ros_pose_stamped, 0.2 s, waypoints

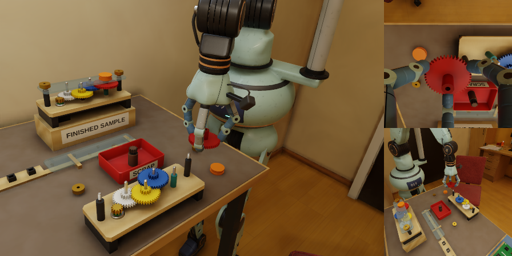R 419 143 130, -1 0 -100, 78 -63 0, 59, tips 0 -37 146, 32 19 146, -32 18 146. Base. Camera 902 434 452, -73 -49 -48, -60 80 10
pose: {position: {x: 0.4193, y: 0.1431, z: 0.1305}, orientation: {x: 0.903, y: 0.430, z: -0.004, w: 0.000}}
gripper: {position: 0.0585}
thumb: {thumb_x: 0.0000, thumb_y: -0.0374, thumb_z: 0.1461}
index: {index_x: 0.0322, index_y: 0.0188, index_z: 0.1461}
middle: {middle_x: -0.0323, middle_y: 0.0182, middle_z: 0.1463}
base: {forward: 0.0000, left: 0.0000, turn_left: 0.000}

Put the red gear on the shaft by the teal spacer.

pose: {position: {x: 0.5019, y: 0.1369, z: 0.1237}, orientation: {x: 0.902, y: 0.431, z: -0.002, w: 0.001}}
gripper: {position: 0.0444}
thumb: {thumb_x: 0.0000, thumb_y: -0.0246, thumb_z: 0.1425}
index: {index_x: 0.0163, index_y: 0.0093, index_z: 0.1407}
middle: {middle_x: -0.0161, middle_y: 0.0089, middle_z: 0.1407}
base: {forward: -0.0001, left: 0.0001, turn_left: 0.000}
